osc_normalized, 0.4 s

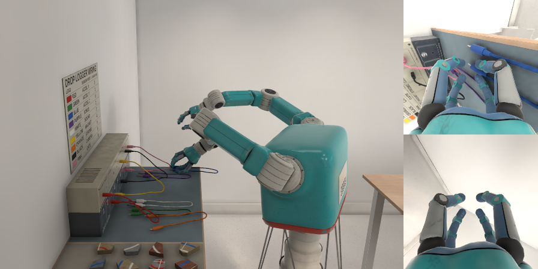R 660 -179 161, 76 14 -64, 57 -61 55, 32, tips 0 -22 123, 22 0 123, 0 23 124, -23 0 123. L 582 20 21, 68 36 -63, -6 -84 -55, 29, tips 0 20 122, 22 0 123, 0 -22 123, -20 0 122. Base. Camera -231 1346 650, 44 -85 -29, -89 -46 2

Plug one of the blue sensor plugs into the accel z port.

[0.000, 0.000, 0.000, 0.000, 0.000, 0.000, 0.50, 0.000, 0.000, 0.000, 0.000, 0.000, 0.000, 0.000, 0.000, 0.000, 0.000, 0.000, 0.000, 0.004, -0.001, -0.012, 0.000, 0.000, 0.000, 1.00, 0.000, -0.103, -0.067, -0.144, 0.000, -0.107, 0.000, 0.146, -0.106, 0.149, 0.000, -0.102, 0.000, 0.000, 0.000]
